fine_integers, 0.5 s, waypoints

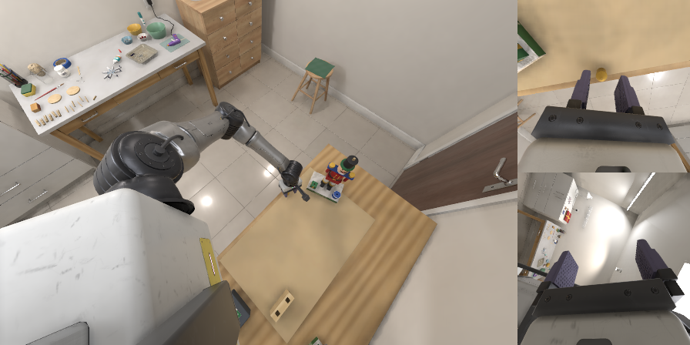R -157 -241 1080, -85 49 -20, -41 -35 84, 94. L 414 232 80, 1 -20 -98, -100 -5 0, 41. Base. Head 69 67. Camera 181 54 906, 14 36 -92, 93 -36 0
-15675,-24091,107992,15747,-15588,-17474,9400,41365,23175,8012,21729,-20581,2262,4071,0,0,0,11976,11688

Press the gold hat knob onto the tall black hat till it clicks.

-15665,-24098,107974,15747,-15589,-17473,9400,41640,23299,3301,21726,-20580,2265,4071,-10,-3,0,11971,11686
